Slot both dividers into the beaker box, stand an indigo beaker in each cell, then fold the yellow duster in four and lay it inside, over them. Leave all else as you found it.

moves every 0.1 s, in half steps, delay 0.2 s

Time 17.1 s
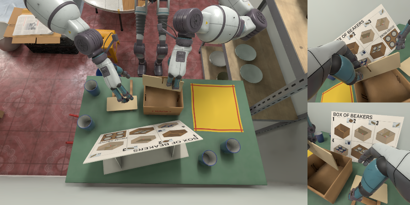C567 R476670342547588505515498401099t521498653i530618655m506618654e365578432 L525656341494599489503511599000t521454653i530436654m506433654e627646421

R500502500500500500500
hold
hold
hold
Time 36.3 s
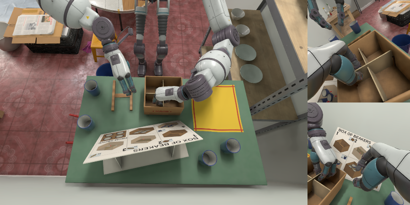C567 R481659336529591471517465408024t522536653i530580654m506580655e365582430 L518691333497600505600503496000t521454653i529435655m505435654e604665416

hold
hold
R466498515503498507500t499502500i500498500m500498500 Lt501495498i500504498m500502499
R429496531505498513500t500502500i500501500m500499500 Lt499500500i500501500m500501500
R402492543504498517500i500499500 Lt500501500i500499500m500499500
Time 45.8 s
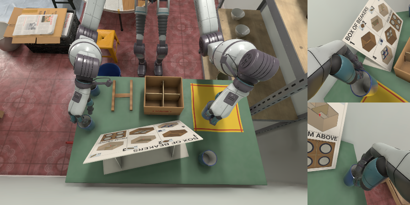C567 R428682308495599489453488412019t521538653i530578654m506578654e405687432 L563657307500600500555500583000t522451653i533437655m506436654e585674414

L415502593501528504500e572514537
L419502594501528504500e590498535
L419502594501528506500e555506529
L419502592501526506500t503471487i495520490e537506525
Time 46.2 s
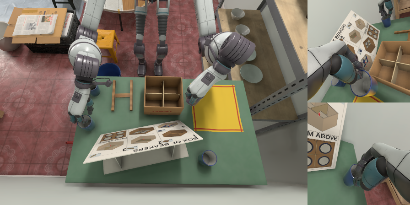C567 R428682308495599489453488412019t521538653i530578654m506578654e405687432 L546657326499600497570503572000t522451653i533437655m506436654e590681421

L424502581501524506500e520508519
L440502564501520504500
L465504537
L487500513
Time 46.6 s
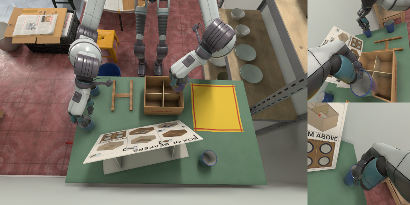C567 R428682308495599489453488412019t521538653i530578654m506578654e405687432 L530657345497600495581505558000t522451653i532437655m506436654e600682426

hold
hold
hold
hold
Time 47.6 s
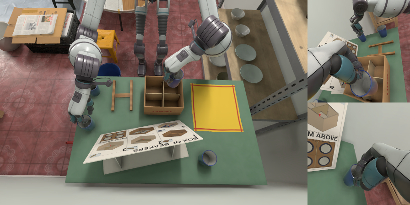C567 R428682308494599489453488412019t521538653i530578654m506578654e405687432 L525657350495600497584506554000t522451653i531436655m506436654e599684427

L504532501496502501500
L508566500494502501500
L508590502496500501500t505472488
L504590501
L500590502
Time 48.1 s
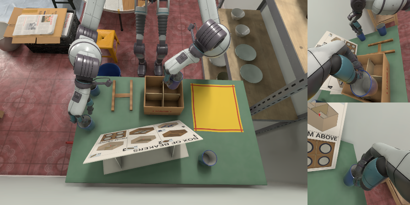C567 R428682308495599489453488412019t521538653i530578654m506578654e405687432 L525664350494600494584508553000t522451653i531436655m506436654e600687432

L500580500
L500560500e499528533
L500540500
L500520502
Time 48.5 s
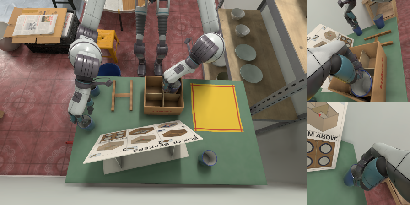C567 R428682308495599489453488412019t521538653i530578654m506578654e405687432 L526682350494600494584509553000t522451653i531436655m506436654e602695442

hold
hold
hold
R499508504t500501500m500499500 L502506498t503478491i498516493m501505498
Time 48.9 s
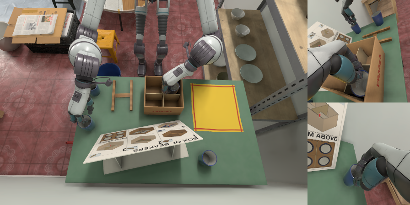C567 R428682309495599489453488412019t521538653i530578654m506578654e405687432 L526687350494600493584509553000t522451653i531436655m506436653e602698445

R500516510t500504500i500497500m500495500 L504504499t501492498i499506498m500502500
R500532508502498500500 L506504501t500501500i500499500m500499500
R502542502t500504500i500497500m500495500 L504496501
R500534500t500504500i500497500m500495500e495508511 L504464499i500499499m500499499
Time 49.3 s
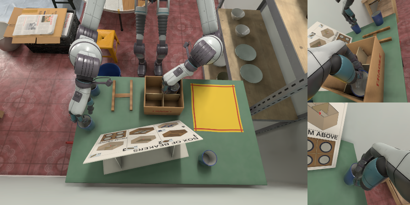C567 R428684310494599489453488412017t522539653i530577654m506577654e405688433 L526687350494600493584509553000t522452653i532436655m506436654e602698445

Ri500497500m500501500e495502505 L505428495t500500499m500499499
Rt500504500i500496500m500501500 L514406485500496500500t500502500i500497500m500497500
Rt500504500i500496500 L528414467500492500500t500506499i500491500m500492500
R500500500i500496500 L550448442500486500500t500510500i499487500m500489501
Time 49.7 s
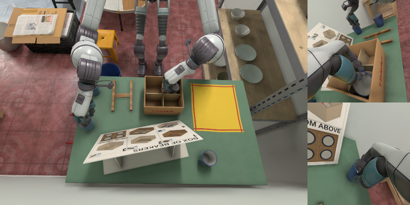C567 R428690310494599490454488412008t522544653i530573654m506572655e404690435 L527680350494600493584509553000t521455653i532434655m506434653e602695441

Rt500504500i500496500 L569486421500480500500t500507500i499491500
Rt500504499i500497499m500498499 L580508412500478502500t500502501i499496500
R500494500t501515495i500491497m500494498 L583510408500478502500t500499500i499500500
R500460500t503524489i499485493m500491496 L579510407498476500500
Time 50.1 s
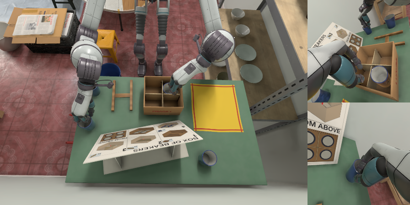C567 R428689310494599490454488412004t522547653i530570655m506573655e404690435 L536669339494600493579509561019t521463653i531422655m506424654e604687433

R500418498t503526488i499483492m500491496 L577508407498476500500
R506384499t503523490i500484493m501490496 L571506403496476499500e492474473
R518378504500494500500t503525490i500482493m501489496 L566506398496474501500
R547392511500482500500e505456458 L555506394496472499500
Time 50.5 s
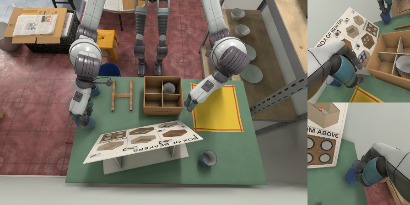C567 R428681310494599490454488412000t522550652i529569654m505573654e404687432 L553670320494600493568509573019t521462653i530422655m506423654e606681429

R578418520502468500500m500489495e511470468 L550506390498472500500
R604454528504458501500e519488480 L542502387496472499500
R618480531504452499500e525502489 L538502386496470499500
R625498535502450498500 L534512389496470499500
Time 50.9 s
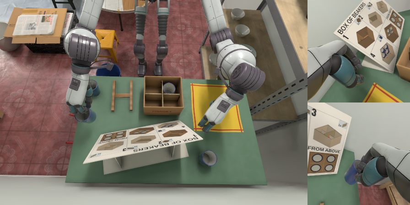C567 R437660312495599489465488407000t522550652i528568654m506572655e406679424 L565671298495600492553510584019t521462653i530422655m506423654e602673420

R625500535502450498500 L529526400496474499500
R625500535502450498500 L519550437494484499500
R626500533504450499500 L508564473
R627500535505450497500 L501552496
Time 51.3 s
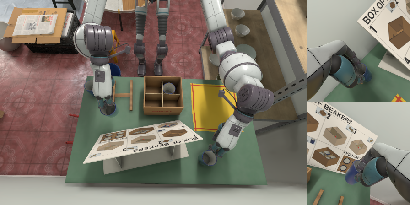C567 R462657319498599490499490401000t522550652i528568654m505572655e412680422 L572673275495599491535510593019t521462653i530422655m506423654e594661409

R627498535503450497500 L500522500
R625500535503450497500
R626500533502450498500e542488479
R626500533502450498500e523470472
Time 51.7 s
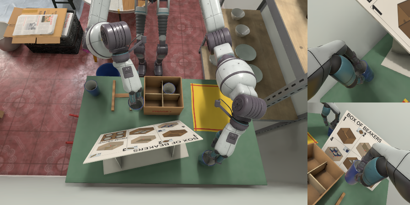C567 R489657326501600492534492406000t522550652i528568654m505572655e421680419 L573683272496599489533512594019t521462653i530422655m506423654e592663410

R622500532502450498500e523466470
R608500529505456497500e517462471
R591500525503464497500e516470475
R552500514501480496500e509482486
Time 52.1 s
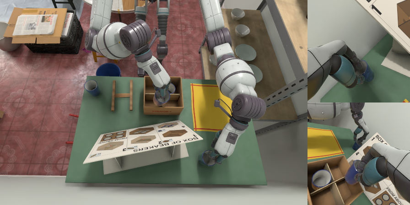C567 R514657333502600494565494424000t522550652i528568654m505571655e428675414 L573682272497599488533512594019t521462653i530422655m506423654e592664410

R519502504e507498497
hold
R498500500
R500500500500500498500
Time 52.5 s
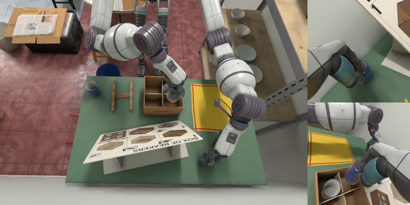C567 R527657337504600496576495436000t522550652i528568654m505572655e430671410 L573683272496599488533512594019t521462653i530422655m506423654e592664410

R500500500
R502518498498498500500
R506552493494496499500
R506584493493496496500
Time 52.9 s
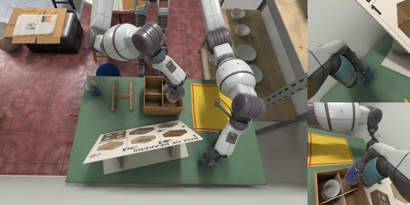C567 R527657337505600496576494436000t522550652i528568654m505572655e430671410 L573683272497599488533512594019t521462653i530422655m506423654e592664410

R501598496
R500596500
R500588502
R502572502
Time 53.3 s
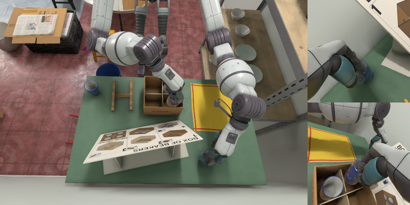C567 R528672335506600493578491438000t522550652i528568654m505572655e428679416 L573683272496599488533512594019t521462653i530422655m506423654e592664410

R500550500t502525489
R500528500
R498512500
hold
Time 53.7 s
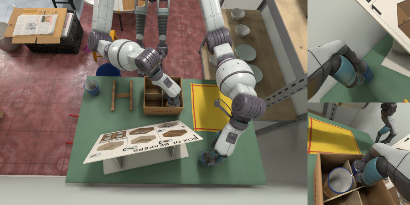C567 R528687335506600493578490438000t522550652i528568654m505571654e427686422 L573683272497599488533512594019t521462653i530422655m506423654e592664410

hold
hold
R502504498500500502500t501515495i501491497m501495498 L498528500t500498500i500503500m500503500
R503502497t500501500i500499500m500499500 L497552497t500496500i500505500m500505500
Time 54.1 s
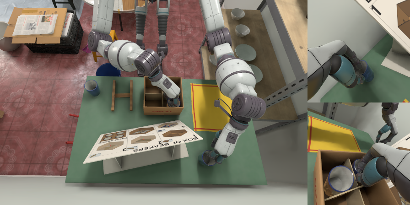C567 R528688335507599492578490438000t521550652i528568654m505571654e427687423 L573682272497599488533512594019t521462653i530422655m506423654e592664410

R505502497t500499500i500501500m500501500 L498546498502500500500i500505500
R505502497 L500518498t500496500i500503500m500505500
Rt500500499i500501500m500502500 Lt500496500i500499500m500505500
R502496498i500502500 Lm500499500
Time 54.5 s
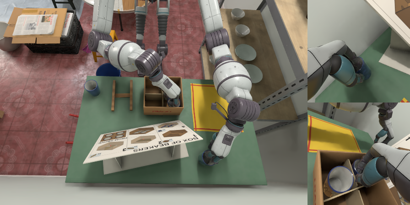C567 R528688335506600492578490438003t522547653i528569654m506572654e427686422 L573690271496599489533512594011t522458653i530427655m506427654e591666411

R502460498t500497500i499505500m500505500 Lt500496500m500498500
R498422498t500492500i500509500m500507500 Lt500496500
R481398502t500490500i501507500m500505500 Lt500496500
R455406506502500500500t500494500m500502500 Lt500501500i500501500m500501500
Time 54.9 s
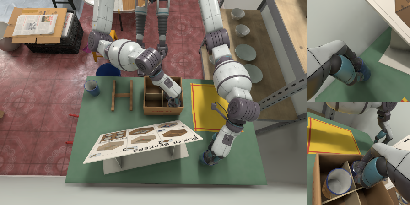C567 R528683335506600492578490438008t521545653i528572654m506575654e428685421 L573690271496599489533512594007t522454653i530425655m506427655e591666411

R420440510503498503500m500499500 Lt500494498i500506498m500503499
R389480511505498505500t500501500 L498492500t501484494i500512496m500506497
R374504514507498506500 L498458500t502476491i499517494m500509496
R369506515507496504500 L498418500
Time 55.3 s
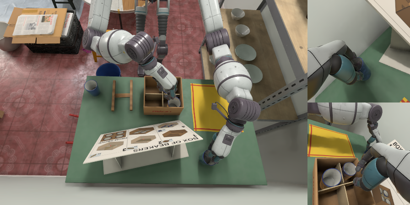C567 R517668336505600493578492438020t521537653i529578654m506578654e423678417 L573690272496599489533512594003t522452653i530427654m506429654e591666411

R371504518505496503500 L499384504t503478491m501509496
R370506520507496506500 L496378516t504476489i500516493m501510495
R371506518507496506500 L486390544500506500500
R371506516507498506500 L477418575502512500500
